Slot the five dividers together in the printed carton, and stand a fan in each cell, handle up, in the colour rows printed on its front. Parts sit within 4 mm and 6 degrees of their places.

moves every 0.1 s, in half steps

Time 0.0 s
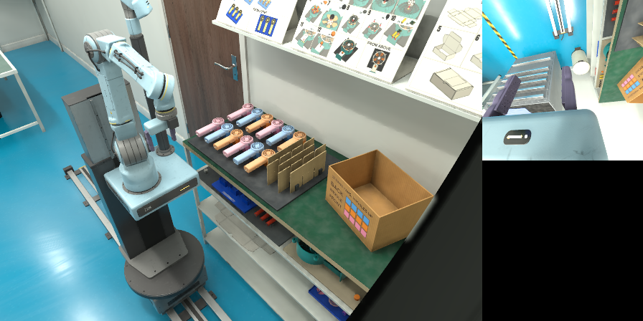C539 R428679506500600500578500562072e371614562

hold
B502500500
B508500500
B517500500
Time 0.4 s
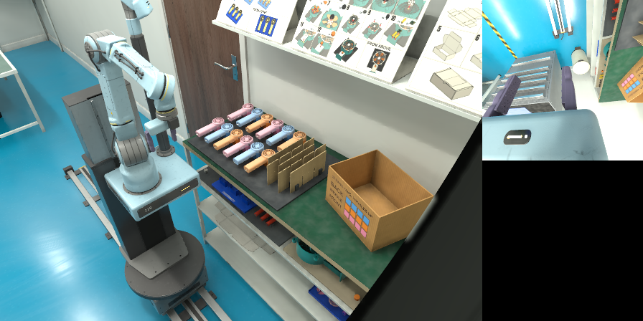C539 R430678504500600500578500562072e372614561

B526500500
B533500500
B540500500
B547501500
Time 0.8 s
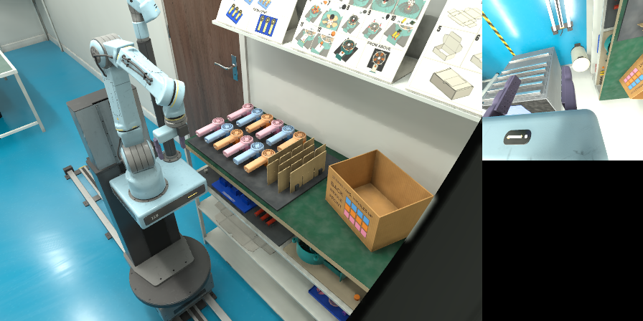C539 R439679492500600500578500562072e380614550

B553501500
B557500500
B560500501
B564500501
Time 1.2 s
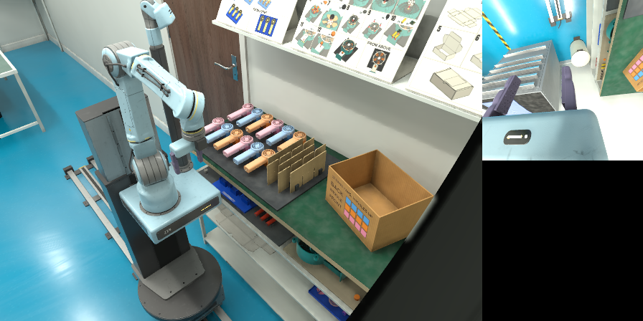C539 R456679472500600500578500562072e396614531

B566500500
B566501500
B566501500
B565500500
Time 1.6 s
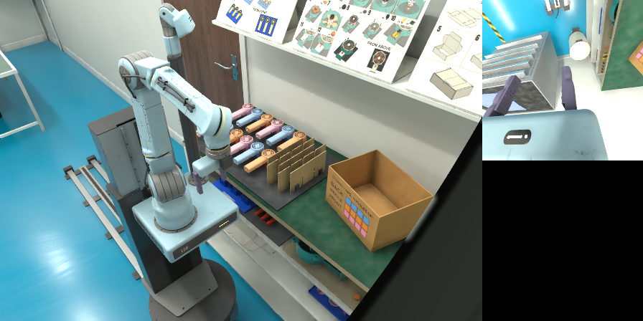C539 R474679449500600500578500562072e415614508

B564500500
B559500500
B556500500
B550500500
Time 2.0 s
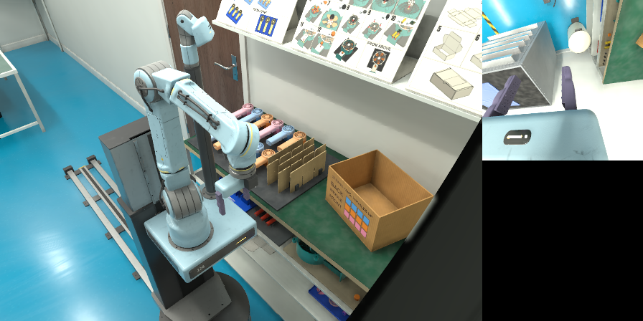C539 R489679431500600500578500562072e431614487

B544500500
B537500500
B530500501
B522500501
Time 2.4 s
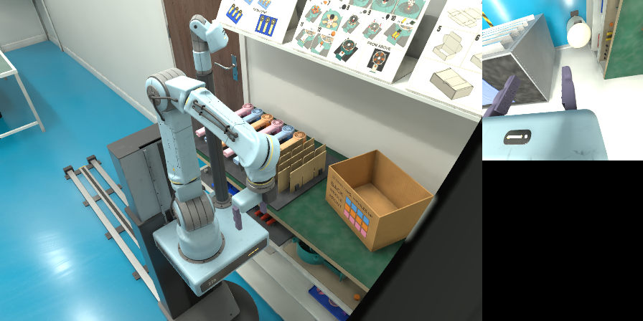C539 R501679416500600500578500563072e442614474

B514500500
B506500500
B501500503
B500500509
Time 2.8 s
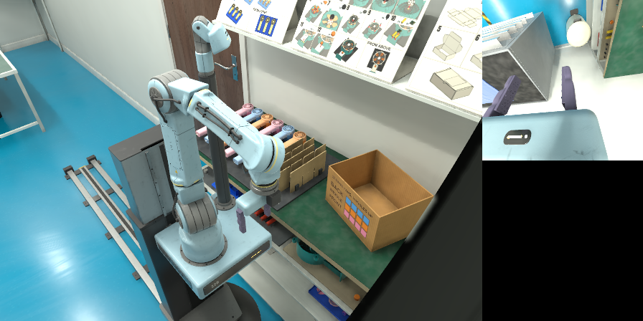C539 R502679415500600500578500563072e444614471

B500500517
B500500525
B500500533
B501500540
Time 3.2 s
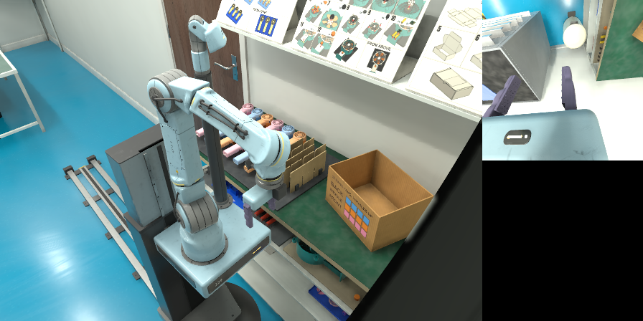C539 R506679421500600500572500569072e444614471

B501500546
B500500551
B500500558
B500500562
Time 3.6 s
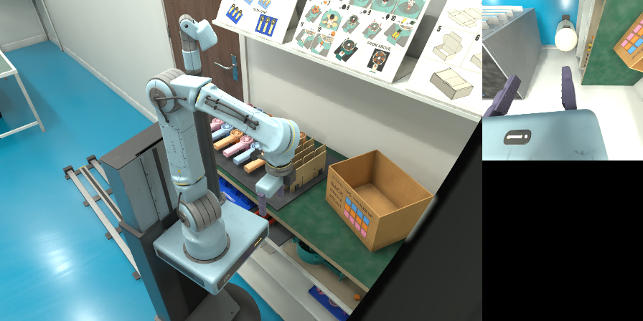C539 R513679433500600500559500580072e443614472

B500500567
B500500571
B500500576
B500500578
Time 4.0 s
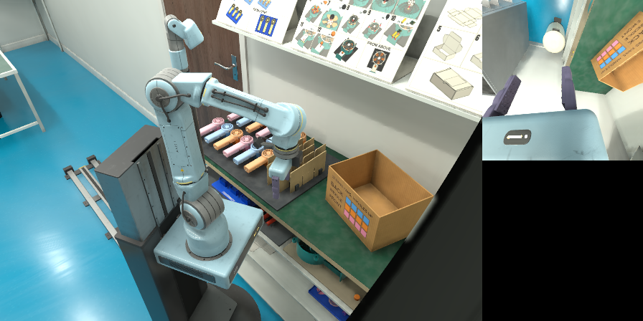C539 R519679450500600500540500592072e442614473

B500500579
B500500580
B500500582
B500500582
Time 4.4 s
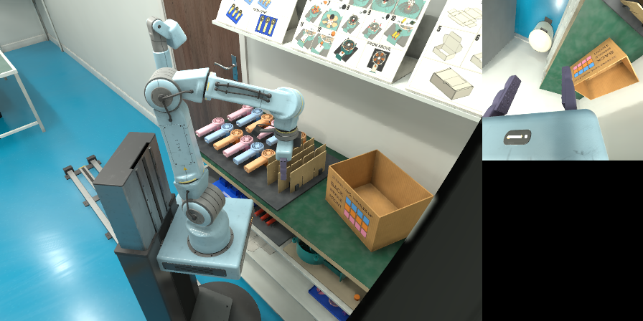C539 R521679471500600500516500599072e440614474

B500500581
B500500580
B500500578
B500500575
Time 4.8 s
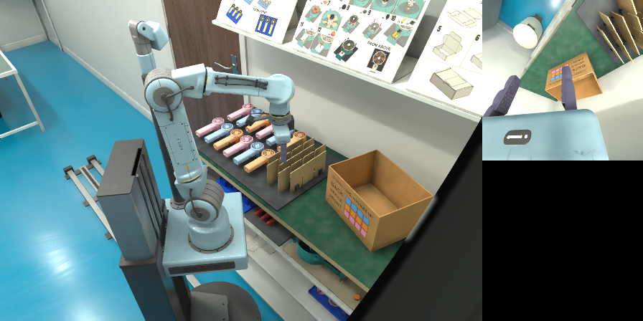C539 R517679491500600500492500600072e439614474

B500500571
B500500568
B500500563
B500500558
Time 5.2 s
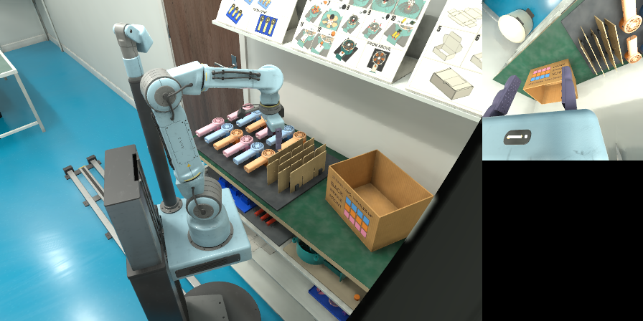C539 R511679506500600500472500596072e437614474

B500500551
B500500546
B500500539
B500500532
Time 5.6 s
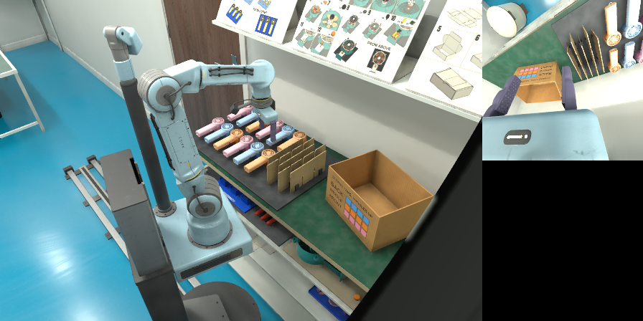C539 R505679515500600500459500591072e436614474

B500500524
B500500517
B500500510
hold
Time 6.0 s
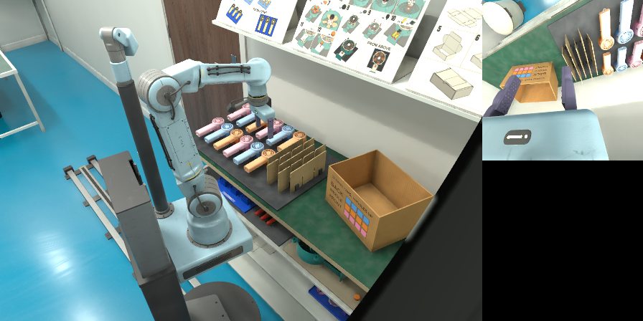C539 R503679518500600500455500589072e436614473

hold
R527506519500496500460
R555514538500490500460
R576530554500488500460
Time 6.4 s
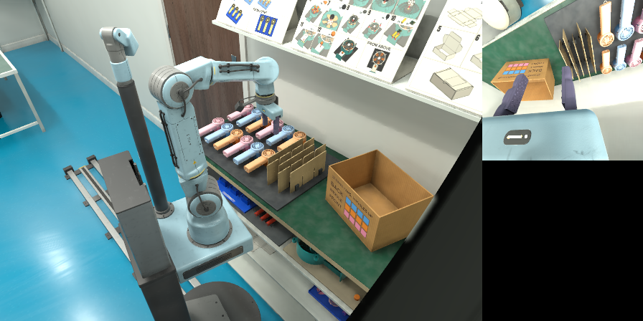C539 R511681524500600500451500587052e444613475

R575544558500488500460
R569566555500488500470
R565586549501490498500
R555594543501490498500
